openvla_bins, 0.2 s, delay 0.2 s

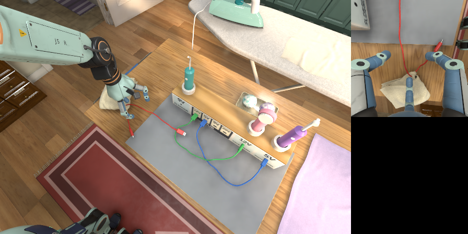R -159 -47 672, 24 49 84, -90 44 0, 82, tips 0 -53 146, 40 23 146, -41 24 146. Base. Camera 661, -3 -45 -89

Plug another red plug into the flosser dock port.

138 134 123 131 120 135 123 128 128 128 133 130 129 124 130 129 128 128 128
